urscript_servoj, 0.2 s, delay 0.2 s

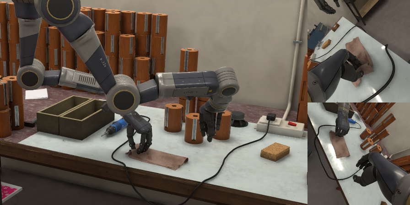R joints 5 39 9 54 31 -89 -90, 566 -174 153, 5 -1 -100, 22 98 0, 29, tips 15 25 124, 21 69 125, 4 69 126, -13 69 122, -27 71 110. L joints 55 9 -70 72 39 -50 -54, 433 83 15, 0 0 -100, -60 80 0, 8, tips 15 -32 124, 21 -54 125, 4 -57 125, -13 -51 122, -28 -57 109. Torso joints 636. Camera -196 -1437 718, 39 87 -30, 92 -40 4
servoj([0.0822, 0.6765, 0.1612, 0.9409, 0.5472, -1.5586, -1.5733]) # right
rq_move(178) # right
set_thumb([0.015, 0.025, 0.124]) # right
set_index([0.021, 0.069, 0.125]) # right
set_middle([0.004, 0.069, 0.126]) # right
set_ring([-0.013, 0.069, 0.122]) # right
set_little([-0.027, 0.071, 0.110]) # right
servoj([0.9521, 0.1603, -1.2289, 1.2622, 0.6835, -0.8647, -0.9483]) # left
rq_move(233) # left
set_thumb([0.015, -0.032, 0.124]) # left
set_index([0.021, -0.054, 0.125]) # left
set_middle([0.004, -0.057, 0.125]) # left
set_ring([-0.013, -0.051, 0.122]) # left
set_little([-0.028, -0.057, 0.109]) # left
set_torso([0.636])

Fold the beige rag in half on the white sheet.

servoj([0.0823, 0.6785, 0.1611, 0.9381, 0.5469, -1.5582, -1.5732]) # right
servoj([0.9172, 0.1787, -1.2290, 1.2416, 0.6960, -0.8426, -0.9278]) # left
rq_move(255) # left
set_thumb([0.015, -0.039, 0.124]) # left
set_index([0.021, -0.047, 0.124]) # left
set_middle([0.004, -0.051, 0.125]) # left
set_ring([-0.013, -0.048, 0.121]) # left
set_little([-0.027, -0.049, 0.109]) # left
